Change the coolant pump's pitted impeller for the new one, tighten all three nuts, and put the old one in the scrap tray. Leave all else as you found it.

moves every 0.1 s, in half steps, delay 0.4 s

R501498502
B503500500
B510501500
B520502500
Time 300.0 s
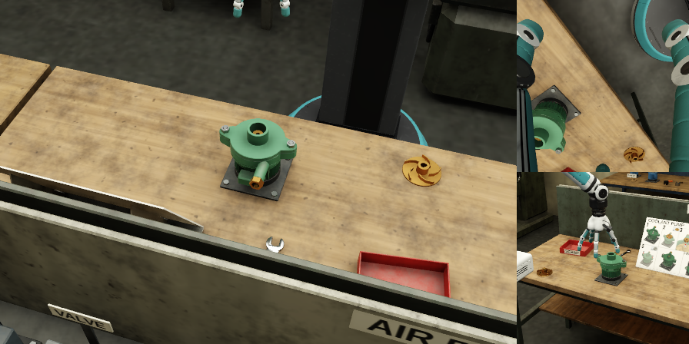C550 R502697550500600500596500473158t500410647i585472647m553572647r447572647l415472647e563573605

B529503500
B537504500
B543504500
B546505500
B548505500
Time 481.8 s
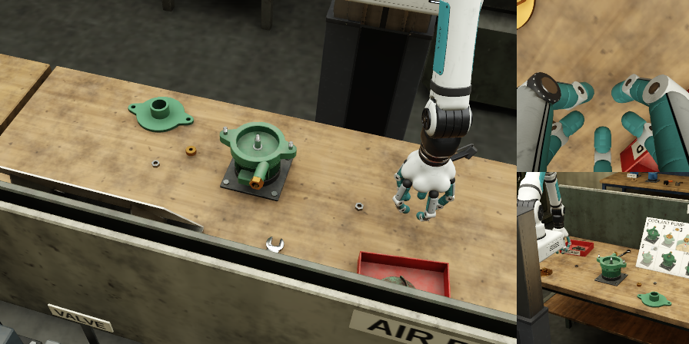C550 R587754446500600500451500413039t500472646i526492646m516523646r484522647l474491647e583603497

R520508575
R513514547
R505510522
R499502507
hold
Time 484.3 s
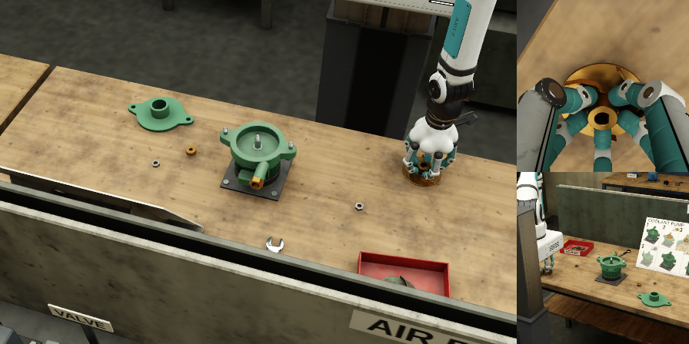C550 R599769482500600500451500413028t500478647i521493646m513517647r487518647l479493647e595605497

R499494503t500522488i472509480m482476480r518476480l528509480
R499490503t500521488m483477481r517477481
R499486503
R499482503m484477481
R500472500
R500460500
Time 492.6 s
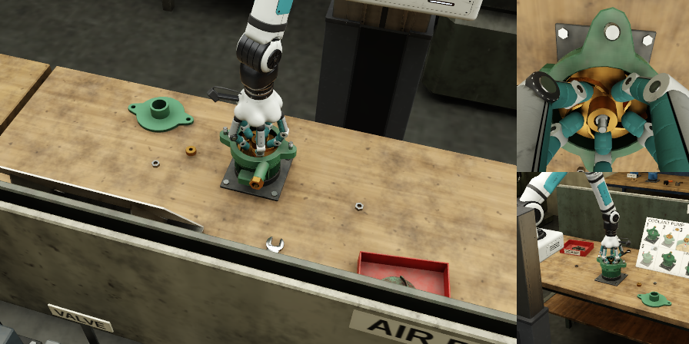C550 R502746481500600500592500540041t500471647i527491646m517522646r484523645l473491646e534595518

R496460502t500506497i489504495m494492495r506493496l511504495
R495456503500502500500t500503499i494502497m497496498r503497499l506502497
R473462509500504500500t500501500i497501499m499498500r501500500l503500499
R441476521500508500500t500499501i499501500m500500501r500501501l501500500
R414488530500508500500t500498501i501500501m501501501r499501501l499499501
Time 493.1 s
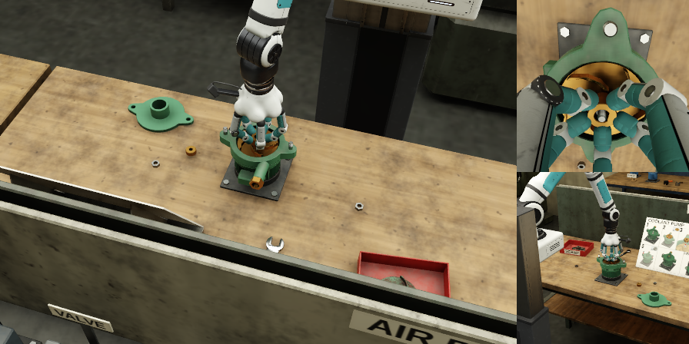C550 R502742481500600500592500540022t500479643i519494643m511515642r489514642l482494642e536592520

R397498536500508500500t500493503i509497504m506508504r499503502l491497504
R386512540501510502500r509491498
R383524543502510504500r521475494
R391536542501510506500i503499501r535455493
R416552538503512505500r516479493
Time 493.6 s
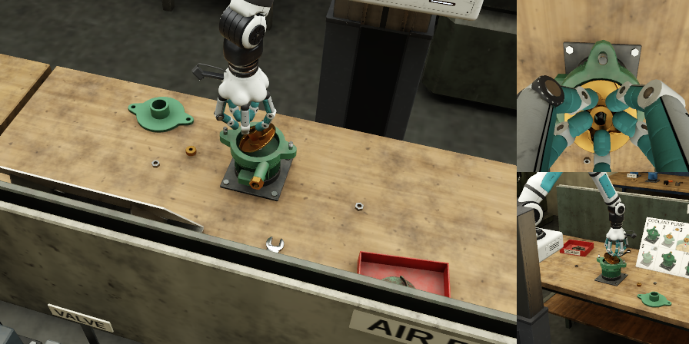C550 R492734484501600500593499536037t500478644i518494643m511515643r475531649l482494643e534589526

R446566525503512505500r502497499
R473584514500510504500r497504502
R493582504499506503500
R501564502499504503500
R501536502501504502500
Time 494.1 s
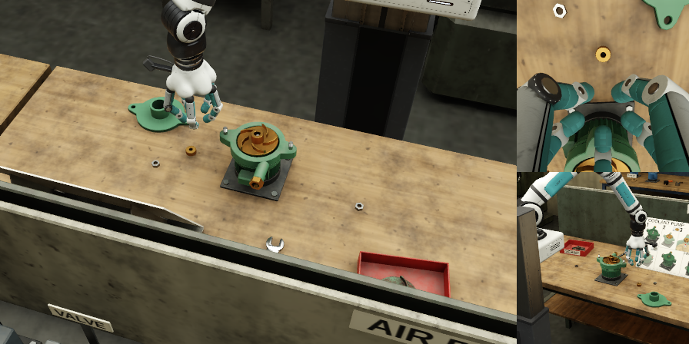C550 R465741494502600500596498527036t500473647i526492646m516522647r487518645l474491646e519599530

R504514503501502502500
hold
R503498501
hold
R503506501
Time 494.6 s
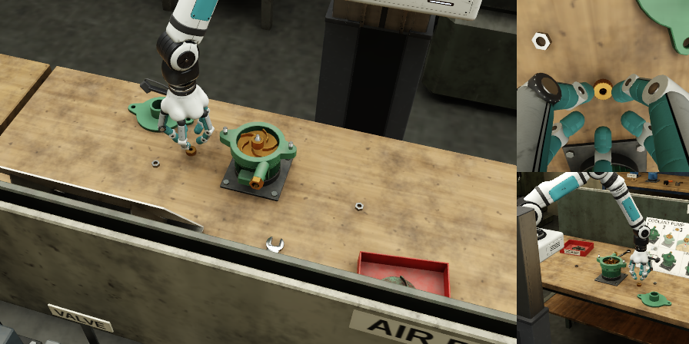C550 R461759496501600500598499521039t500473646i526492646m516522647r484522647l474491646e510612527

R503518501
R503530501
R500538500
R501538502
R503532501
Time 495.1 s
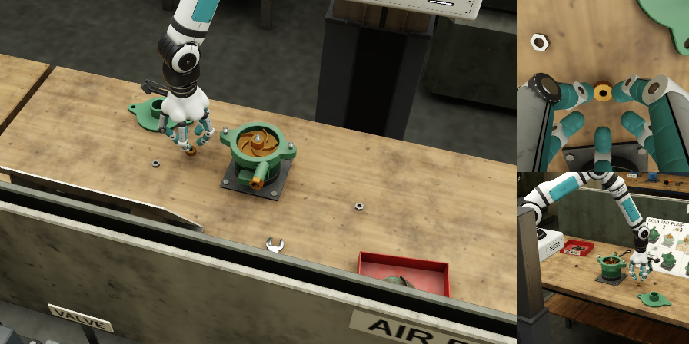C550 R461760496500600500598500521039t500473646i526492646m516522647r484522647l474491646e510613526

R502518499
R503506501
hold
hold
R501498502
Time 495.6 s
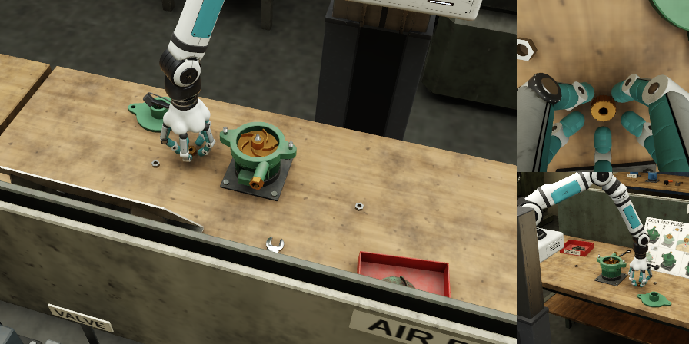C550 R461769495500600500598500521039t500473646i526492646m516522647r484522647l474491646e507620524

Rt500501500i499500500m499498500r501498500l501500500
Rt500505500i496501500m497496500r503496500l504501500
Rm497496500r503495500
Rt500505500i495502500m497496500r503495500l504502500
Rt500505500i495502500m496496500r503495500l504502500
Rt500505500i495502500m496495500r504495500l504502500
Rt500505500i495502500m496495500r504495500l505501500
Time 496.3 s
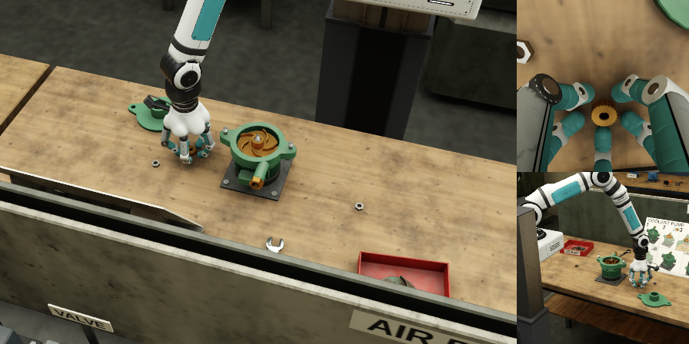C550 R461770495500600500598500521035t500474647i525492647m515520647r485521647l475492646e507621524

Rt500499500i499500500m500499499r501499499l505501500
Rt500499499i500500499l503501500
Rt500506497i492503496m494492495r506492495l505502497
Rt500511495i486505493m490487493r509488493l511504493
R503494501t500512495i485505492m489486492r510486492l513504492
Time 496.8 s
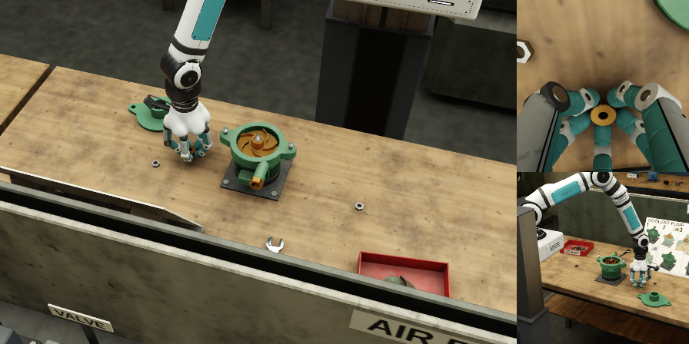C550 R461770495500600500598500521023t500481647i519494647m511516648r489515648l481494647e507621524

R503490501
R503484501i485505492m490486491r511487491
R504480503
R503474501t500512494r511487491
R501472502m490485491l513504493
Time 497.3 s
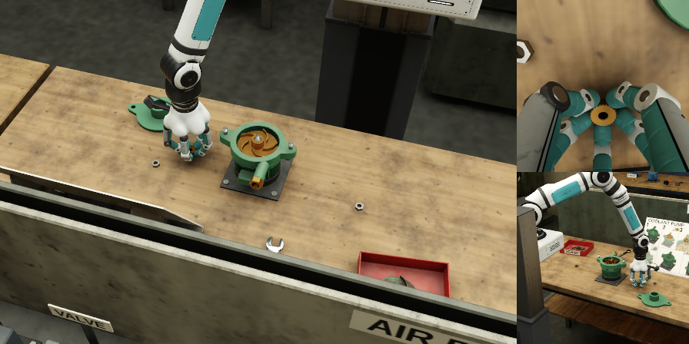C550 R461770495500600500598500521021t500481647i518494647m511515647r489514647l483495646e507621524

R501474502i484505491m489485490r511486490
R503482501r512486490l514504492
hold
hold
hold
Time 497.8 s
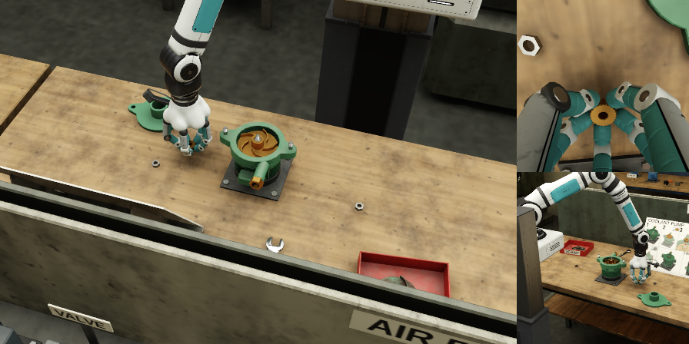C550 R461765495500600500598500521020t500481647i518494647m511515647r489514647l483494646e509617525

R501478502500496500500
R502454504500492500500
R502426504500488500500
R508406503500482500500
R526402494500476500500
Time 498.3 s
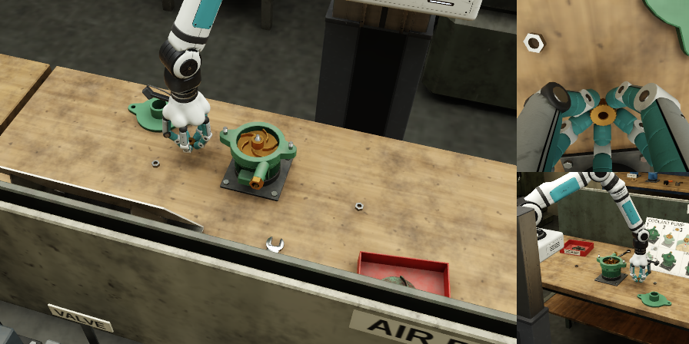C550 R461763495500600500598500521020t500481647i518494647m511515647r489514647l483494646e509615526

R550412484500474500500t500513493m489484489l513504493
R574438474500474500500
R592464469500476500500
R601486465501478497500
R601498465501478497500
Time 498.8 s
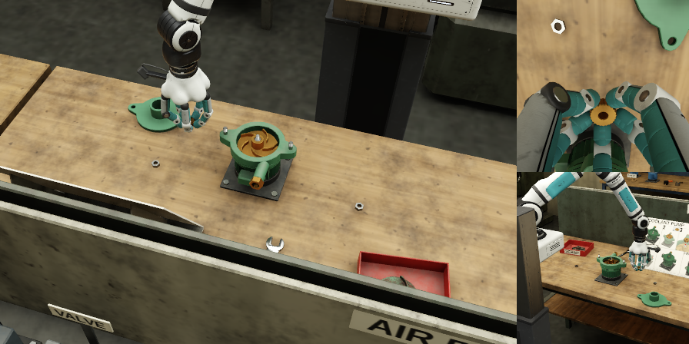C550 R464743495500600500594500534020t500481647i518494647m511515647r489514647l483494646e517601530

R597502467499480498500
R588502471500482500500
R564506481500488500500
R538512490499492498500
R514510497
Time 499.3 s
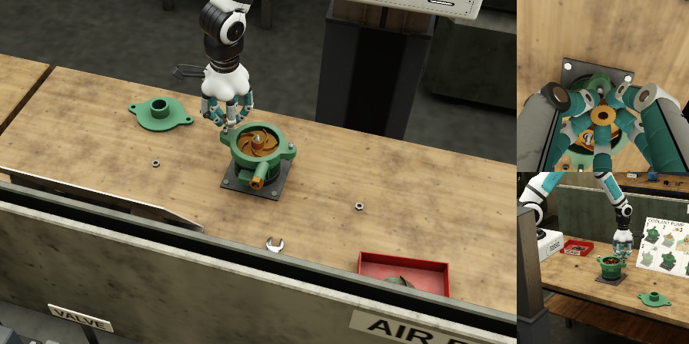C550 R487735486500600501584500555020t500481647i518494647m511514647r489514647l483495646e532590527

hold
hold
R501498502
Rr511485489l512503493
R501502502
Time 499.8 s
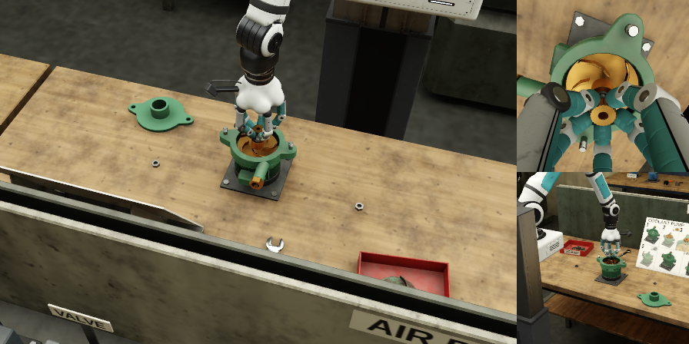C550 R502737481500600501577499563020t500481647i518494647m511514647r489514647l483495646e538589523

R499506503
R499508503
R498508501
R500508500
R503508501
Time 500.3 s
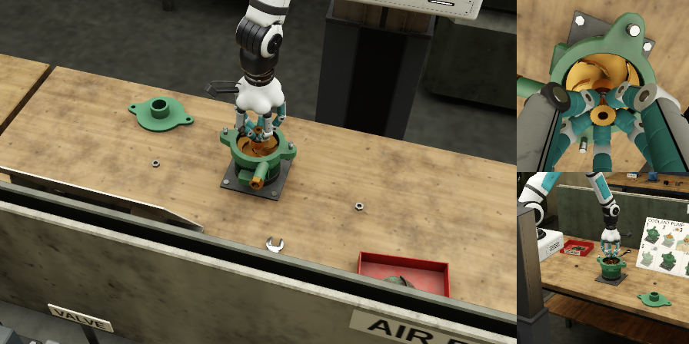C550 R502738481500600500578499563020t500481647i518494647m511514647r489513647l483494646e538589523

hold
Rr512486490l511503494
hold
hold
R501502502500544500500
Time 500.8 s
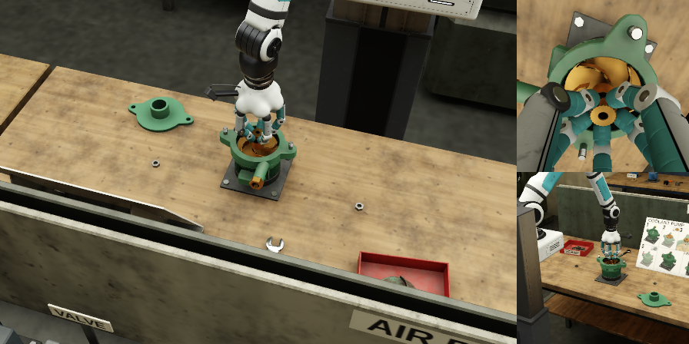C550 R502740481500600500578500563020t500481647i518494647m511514647r489513647l483494646e537591522

R501502502500588500500
R501504502500604500500
R499502503500606500500
R499502503500606500500
R501502502500606500500
R501502502500608500500
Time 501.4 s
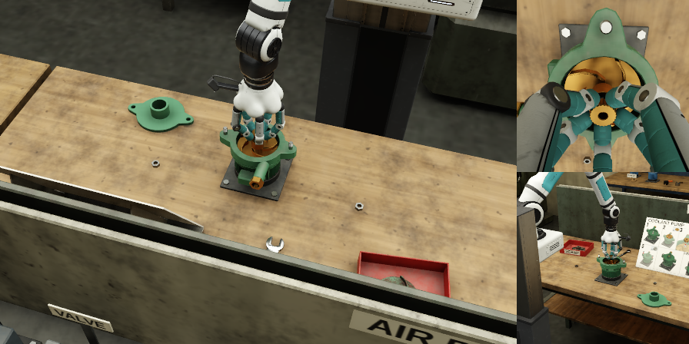C550 R502740480500600500596500527020t500481647i518493647m511514647r490514647l483494646e537591521

R502502504500608500500t499514493i485506492m488485489r511485490l511502495
R502502504500606500500
R502502504500606500500
R502502504500606500500
R501502502500606500500
